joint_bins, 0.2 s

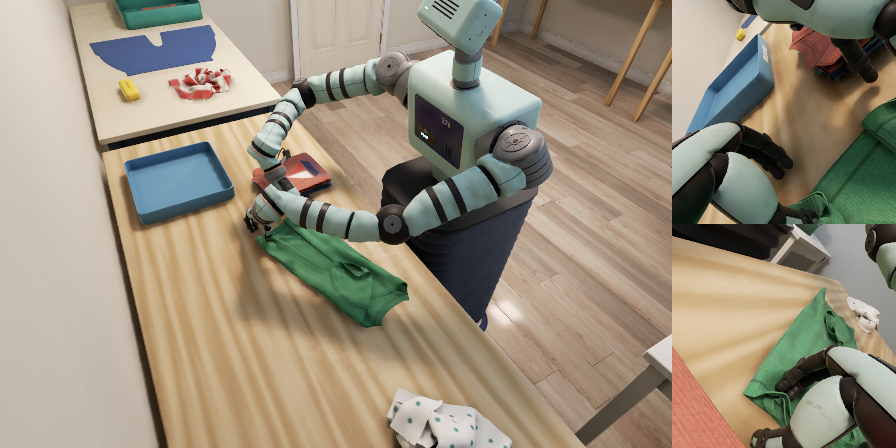R joints 54 57 -52 97 126 -81 -43, 452 -167 19, 0 0 -100, -26 97 0, 39, tips 13 14 105, 18 65 105, 4 66 105. L joints 72 2 -42 48 81 -70 -11, 567 -134 17, 0 0 -100, -29 96 -1, 41, tips 13 -10 104, 18 -64 105, 3 -64 105. Torso joints 214. Base. Camera 784 691 851, -35 -63 -69, -88 48 1

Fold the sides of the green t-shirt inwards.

128 128 128 127 128 128 128 115 128 128 128 128 128 128 128 128 128 128 129 128 129 128 127 129 129 128 126 128 128 128 128 128 128 128 128 128 128 128
